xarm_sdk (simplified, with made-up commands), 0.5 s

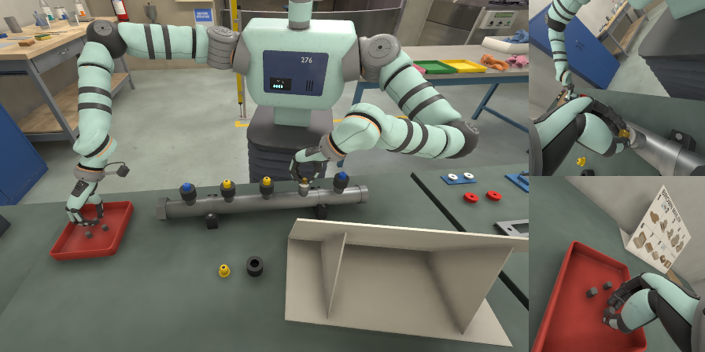R 539 -475 23, 0 0 -100, 94 -34 0, 12, tips 12 25 104, 20 48 105, 6 50 105. L 386 64 120, 0 0 -100, 17 99 0, 11, tips 11 -26 104, 20 -50 105, 5 -48 104. Base. Camera 860 45 528, -75 -13 -65, -18 98 0
right.set_servo_cartesian([539.1, -474.7, 23.1, -179.8, -0.2, 69.9])
right.set_gripper_position(129)
right.move_thumb(12.3, 24.5, 104.4)
right.move_index(20.0, 48.3, 104.5)
right.move_middle(6.2, 50.5, 105.4)
left.set_servo_cartesian([385.7, 64.2, 119.7, -179.9, 0.0, 170.4])
left.set_gripper_position(111)
left.move_thumb(11.5, -25.7, 103.9)
left.move_index(19.6, -49.8, 105.1)
left.move_middle(4.6, -47.9, 104.4)
base.move(0.0, 0.0, 0.0)

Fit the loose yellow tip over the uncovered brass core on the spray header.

right.set_servo_cartesian([540.7, -466.7, 61.3, -179.7, -0.2, 69.4])
right.set_gripper_position(309)
right.move_thumb(12.3, 18.5, 104.5)
right.move_index(20.0, 59.5, 105.5)
right.move_middle(5.2, 60.9, 105.4)
left.set_servo_cartesian([386.4, 70.6, 160.5, -180.2, 0.2, 173.7])
left.set_gripper_position(635)
left.move_thumb(12.1, -2.5, 104.3)
left.move_index(20.0, -75.4, 105.1)
left.move_middle(5.7, -75.1, 104.9)
